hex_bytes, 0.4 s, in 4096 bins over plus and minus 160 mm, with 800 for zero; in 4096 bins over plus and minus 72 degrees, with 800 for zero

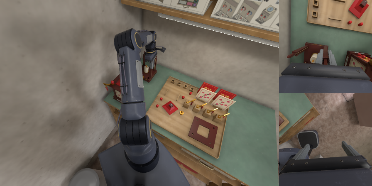R 545 376 -307, 0 100 0, 47 0 -88, 110. L 96 619 681, 16 98 -9, -46 -1 -89, 15. Base. Head 62 55. Camera 794, 0 82 57, 100 0 0

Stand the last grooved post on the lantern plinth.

80080080080080080000074180E8867FC7FE84DFFF800800800800800
